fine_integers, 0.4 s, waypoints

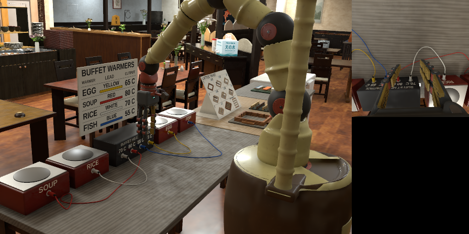R 608 -49 182, -1 1 -100, -5 100 1, 60. Base. Camera -246 1110 674, 51 -81 -28, -84 -54 4
60792,-4864,18242,781,-31348,-91,6014,0,0,0

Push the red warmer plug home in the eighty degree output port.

65766,-8805,14849,1013,-31398,-54,3651,0,19,1
